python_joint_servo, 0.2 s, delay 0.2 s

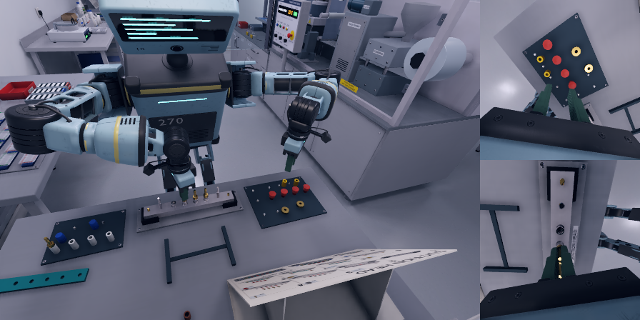R joints 128 22 -103 112 -84 78 -17, 419 -49 84, 0 0 -100, -97 -26 0, 7. L joints 134 66 -99 118 -81 92 -83, 433 319 152, 0 0 -100, 71 -70 0, 32. Torso joints 408. Base. Camera 947 -57 657, -73 27 -63, 30 95 6
right.servo_j([2.225, 0.382, -1.801, 1.951, -1.463, 1.360, -0.292])
right.gripper.move(0.007)
left.servo_j([2.334, 1.146, -1.736, 2.062, -1.409, 1.612, -1.443])
left.gripper.move(0.032)
torso.move(0.408)
base.move(0.000, 0.000, 0.000)

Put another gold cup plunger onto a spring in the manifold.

right.gripper.move(0.022)
